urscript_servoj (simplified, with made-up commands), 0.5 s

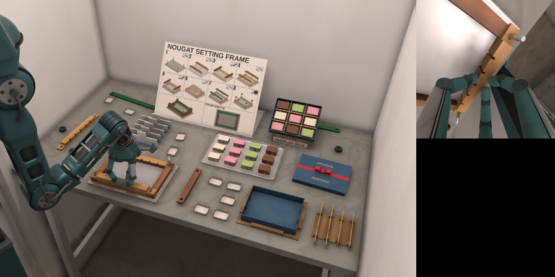R joints 7 -7 128 14 -99 155, 323 -19 52, -23 -7 -97, -89 -39 24, 19, tips 0 -25 153, 13 7 150, -12 7 150. Torso joints 744. Base. Camera -198 -873 1012, 57 53 -63, 68 -74 0
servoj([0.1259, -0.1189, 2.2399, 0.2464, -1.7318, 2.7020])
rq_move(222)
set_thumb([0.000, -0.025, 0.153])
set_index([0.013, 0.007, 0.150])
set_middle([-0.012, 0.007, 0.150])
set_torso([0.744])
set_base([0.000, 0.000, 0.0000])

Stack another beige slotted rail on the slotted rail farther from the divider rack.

rq_move(184)
set_thumb([0.000, -0.035, 0.152])
set_index([0.026, 0.014, 0.151])
set_middle([-0.025, 0.015, 0.151])
set_base([0.000, 0.000, 0.0004])
